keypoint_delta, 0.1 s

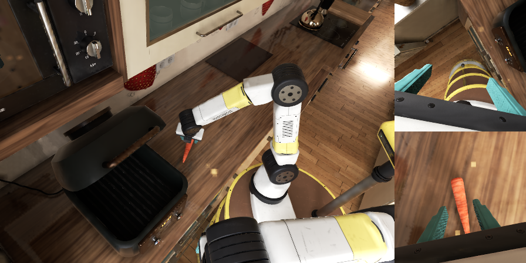R 93 909 674, 9 92 38, 97 0 -23, 51. L 100 593 70, 0 100 0, -10 0 99, 110. Camera 1005, 11 78 62, 99 -14 0

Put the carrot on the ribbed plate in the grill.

R500504502501501500501501500 L501499500499501499500501500
